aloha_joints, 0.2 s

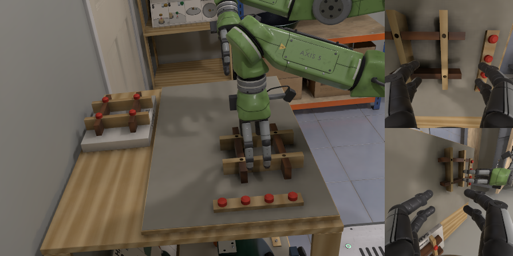R joints 23 -5 70 41 123 -165 -18, 501 -201 183, 0 71 -71, 0 71 71, 57, tips 18 -37 146, 18 37 146, -18 37 147, -18 -37 147. L joints -18 -13 70 50 53 -139 -20, 484 64 93, -1 0 -100, 2 100 0, 110, tips 18 63 147, 18 -64 147, -18 -64 147, -18 63 147. Torso joints 684. Base. Camera 575 781 606, 5 -85 -53, -99 1 -11
[-0.316, -0.219, 1.224, 0.875, 0.931, -2.421, -0.344, 0.88, 0.018, 0.063, 0.147, 0.018, -0.064, 0.147, -0.018, -0.064, 0.147, -0.018, 0.063, 0.147, 0.404, -0.082, 1.229, 0.724, 2.144, -2.880, -0.319, 0.45, 0.018, -0.037, 0.146, 0.018, 0.037, 0.146, -0.018, 0.037, 0.147, -0.018, -0.037, 0.147, 0.684, 0.000, 0.000, 0.000]

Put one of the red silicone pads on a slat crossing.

[-0.251, -0.137, 1.144, 0.865, 0.909, -2.393, -0.490, 0.76, 0.018, 0.057, 0.147, 0.018, -0.053, 0.147, -0.018, -0.053, 0.147, -0.018, 0.052, 0.147, 0.404, -0.081, 1.228, 0.724, 2.143, -2.880, -0.319, 0.46, 0.018, -0.037, 0.146, 0.018, 0.037, 0.147, -0.018, 0.037, 0.147, -0.018, -0.038, 0.147, 0.684, 0.000, 0.000, 0.000]
